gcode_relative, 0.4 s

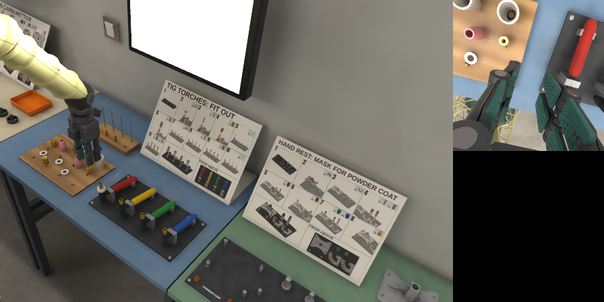R 601 -157 146, 0 0 -100, 0 -100 0, 32. Base. Camera 22 -1010 1026, 66 39 -64, 57 -81 10

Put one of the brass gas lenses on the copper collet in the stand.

G91 G1 X27.1 Y50.0 Z-36.9 A-0.1 B-0.4 C0.0 S34.8
